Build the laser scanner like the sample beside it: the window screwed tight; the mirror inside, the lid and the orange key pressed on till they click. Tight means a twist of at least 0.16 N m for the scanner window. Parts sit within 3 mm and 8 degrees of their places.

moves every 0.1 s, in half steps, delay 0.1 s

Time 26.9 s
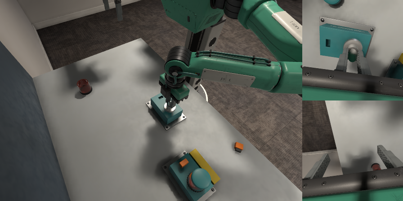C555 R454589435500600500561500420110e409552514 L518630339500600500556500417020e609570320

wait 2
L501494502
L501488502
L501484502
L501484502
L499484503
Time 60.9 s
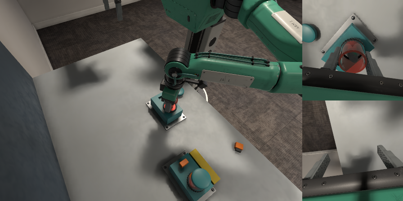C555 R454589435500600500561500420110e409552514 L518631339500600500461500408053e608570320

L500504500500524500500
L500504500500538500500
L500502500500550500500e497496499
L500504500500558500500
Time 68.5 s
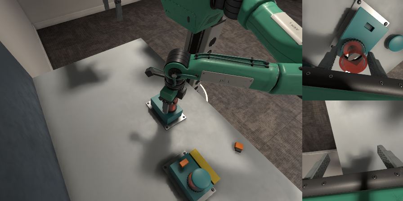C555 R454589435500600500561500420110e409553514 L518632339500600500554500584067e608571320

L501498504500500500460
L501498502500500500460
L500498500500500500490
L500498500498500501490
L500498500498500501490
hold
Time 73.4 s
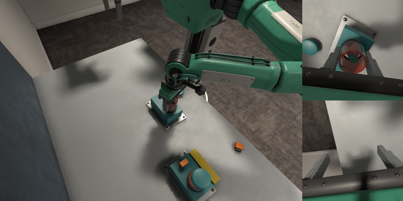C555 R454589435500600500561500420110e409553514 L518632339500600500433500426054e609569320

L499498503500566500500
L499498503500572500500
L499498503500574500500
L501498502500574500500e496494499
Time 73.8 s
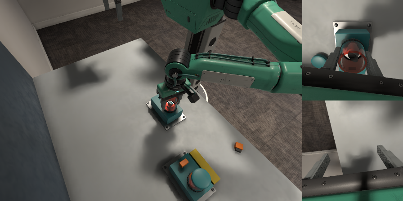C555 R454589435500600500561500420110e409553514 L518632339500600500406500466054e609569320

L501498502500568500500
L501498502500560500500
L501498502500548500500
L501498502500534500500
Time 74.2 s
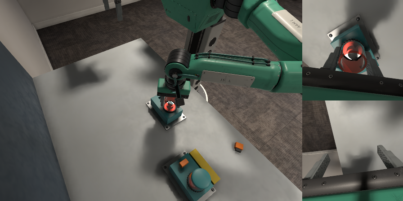C555 R454589435500600500561500420110e409552514 L518632339500600500401500516054e609569320

L501500502500518500500
hold
hold
L501500502500514500500
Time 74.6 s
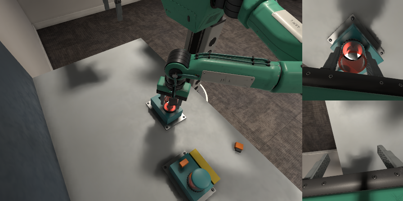C555 R454589435500600500561500420110e409552514 L518632339500600500405500532054e609569320

L501500502500528500500
L501500502500542500500
L501500502500554500500
L501500502500566500500
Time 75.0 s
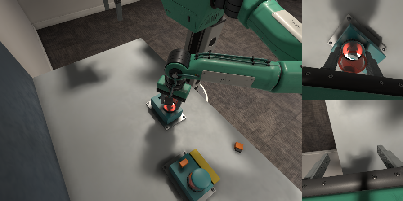C555 R454589435500600500561500420110e409552514 L518632339500600500413500550054e609569320

L501500502500572500500e493492498
L501500502500574500500
L503498501500574500500
L503498501500570500500
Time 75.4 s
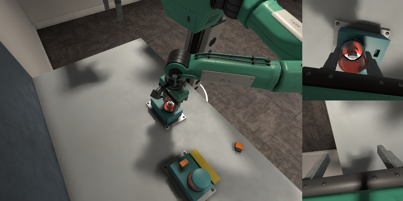C555 R454589435500600500561500420110e409553514 L518632339500600500450500586054e608568320

L503498501500560500500
L503498501500546500500
L503498501500534500500
L503498501500518500500
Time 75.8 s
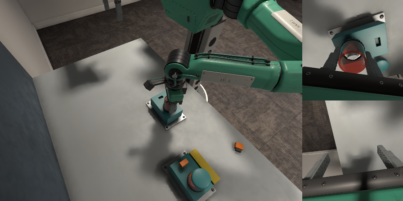C555 R454589435500600500561500420110e409553514 L518632339500600500493500600054e609568320

hold
hold
L503496501500500500506
L501496502500500500515
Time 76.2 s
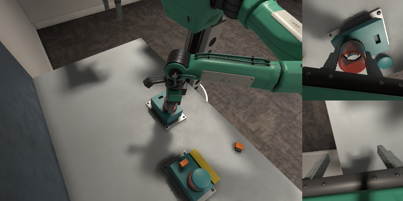C555 R454589435500600500561500420110e409553514 L518632339500600500501500600054e609568320

L501496502500500500514
L501496502500496500500
L501496502498482501500
L501498502498466501500
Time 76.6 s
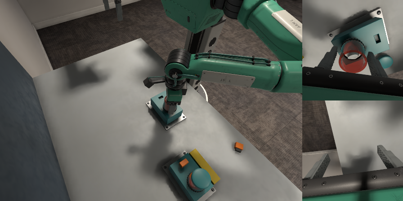C555 R454589435500600500561500420110e409553514 L518632339500600501501499600068e609568320

L501498502500446500500
L501498502500428500500
L501498502500414500500e497498499
L501498502500406500500
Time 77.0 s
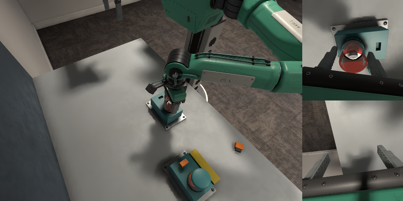C555 R454589435500600500561500420110e409553514 L518632339500600500463500593068e609569320

L501498502500402500500
L501500502500402500500
L501498502500402500500e497498499
L501498502500402500500
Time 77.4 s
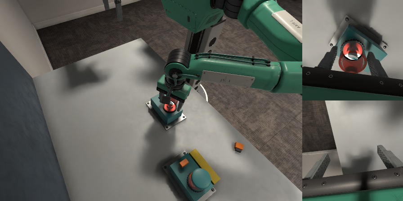C555 R454589435500600500561500420110e409553514 L518632339500600500410500544068e609569320

L501498502500404500500
L501500502500402500500
L503498501499402498500
L501498504499402498500e495498497
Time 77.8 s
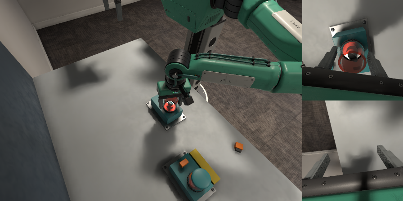C555 R454589435500600500561500420110e409552514 L518632339500600500404500472068e609569320

L501498504500402500500
L501496502500402500500
L501498502500402500500
L501498502500402500500
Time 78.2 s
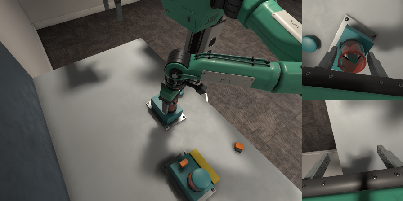C555 R454589435500600500561500420110e409552514 L518632339500600500448500414068e609569320

L501498502500404500500e497498499
L501498502500402500500
L501498504500402500500
L501498504500402500500
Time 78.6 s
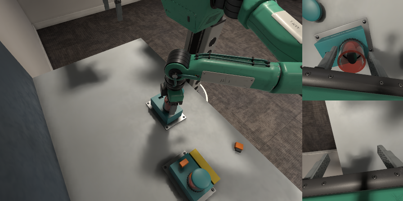C555 R454589435500600500561500420110e409552514 L518632339500600500520500402068e609569320

L501498502500402500500
L499498503500402500500e493496498
L499498504500402500500
L501496504500402500500
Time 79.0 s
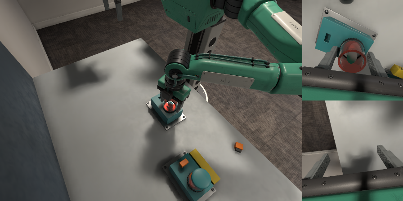C555 R454589435500600500561500420110e409553514 L518632339500600500581500441068e609570320

L503498501500402500500
L501498502498402501500
L501498502498402501500
L501498502500404500500
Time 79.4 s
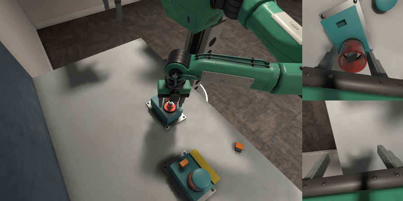C555 R454589435500600500561500420110e409553514 L518632339500600500599500512068e609571320

L503498501500412500500e496496499
L501498502500422500500
L501498502500438500500
L501498504500456500500
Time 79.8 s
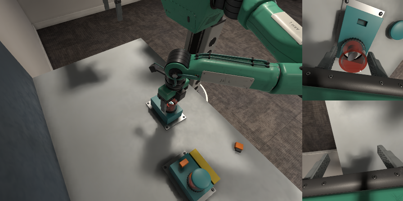C555 R454589435500600500561500420110e409553514 L518632339500600500571500571068e609571320

L501498502500476500500
hold
hold
L501498504500500500460
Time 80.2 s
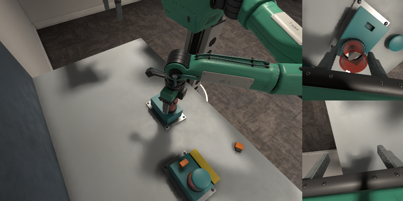C555 R454589435500600500561500420110e409553514 L518632339500600500554500584068e609571320

L501498504500500500460
L501498502498500501460
L500498500498500501490
L500498500500500500490
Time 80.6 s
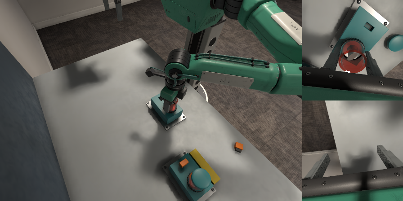C555 R454589435500600500561500420110e409553514 L518632339500600501554499584054e609571320

L500498500498500501490
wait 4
L500500500498512501500
L500500500498526501500
L500500500500542500500
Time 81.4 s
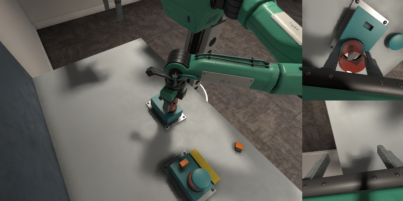C555 R454589435500600500561500420110e409553514 L518632339500600500559499581054e609571320

L500502500500554500500
L501502502498562501500
L501502502500570500500
L501500502500572500500e497496499
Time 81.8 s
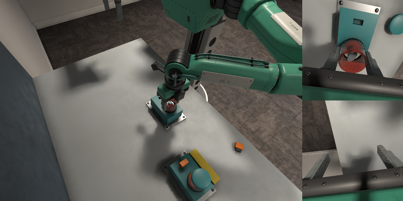C555 R454589435500600500561500420110e409553514 L518632339501600500587499550054e609571320

L501500502501572502500
L501500502501574502500
L501500502500572500500
L501500502500572500500
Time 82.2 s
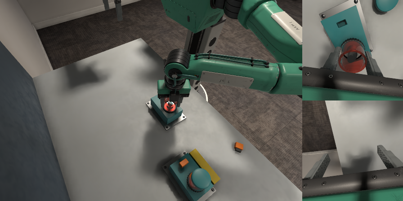C555 R454589435500600500561500420110e409553514 L518632339501600500600499497054e609571320

L501500502501572502500e496492499
L501500502501566502500
L503500501500558500500
L503500501500546500500
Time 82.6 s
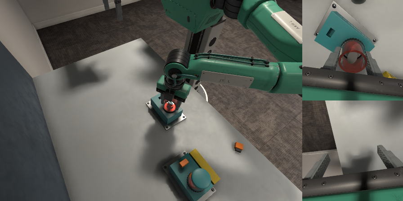C555 R454589435500600500561500420110e409553514 L518632339500600500586500449054e608570320

L503500501501534502500
L503500501501518502500
hold
L503500501500502500500
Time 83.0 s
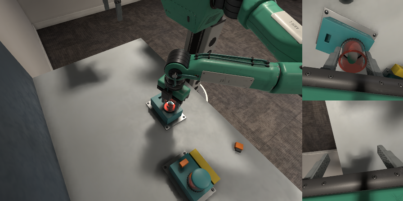C555 R454589435500600500561500420110e409553514 L518632339500600500574500433054e609570320

hold
L503500501500502500524
hold
L503496501
hold
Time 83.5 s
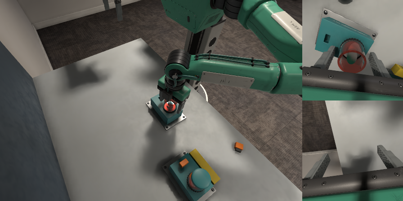C555 R454589435500600500561500420110e409553514 L518632339500600500574500432078e609570320

hold
hold
hold
L505496511
L514492519
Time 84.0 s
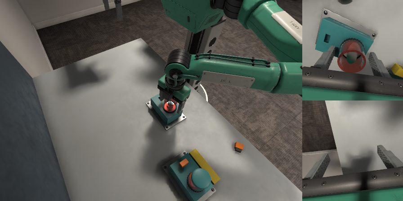C555 R454589435500600500561500420110e409553514 L518632339500600500574500432078e609570320

L526486530
L535482537
L536482541
L533486544
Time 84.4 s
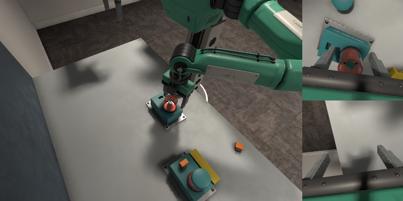C555 R454589435500600500561500420110e409553514 L523630344500600500574500432078e613569321

L526492549
L520498552
L515506554
L511512555
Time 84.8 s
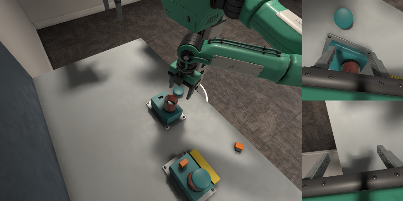C555 R454589435500600500561500420110e409553514 L529628354500600500574500432078e616569322

L510516553
L511520549
L511530543
L508538533e482514497
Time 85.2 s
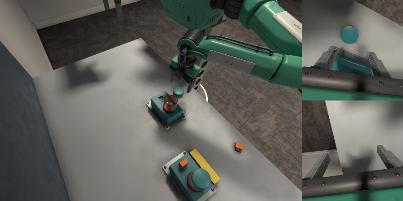C555 R454589435500600500561500420110e409553514 L531632365500600500574500432078e612571321

L505540522e484508497
L502536512e489514499
L500528506e492516500
L499518504e494510500
